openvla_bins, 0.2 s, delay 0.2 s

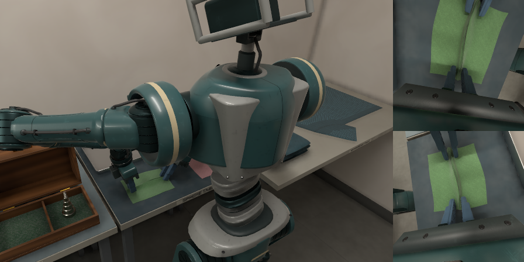R -116 163 1091, -49 86 17, -55 -45 71, 15. L -225 194 1032, 10 80 59, 54 45 -71, 14. Base. Camera 718, 5 -86 -51

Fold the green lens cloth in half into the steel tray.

128 128 128 128 127 128 21 129 128 128 128 128 128 21 128 128 128
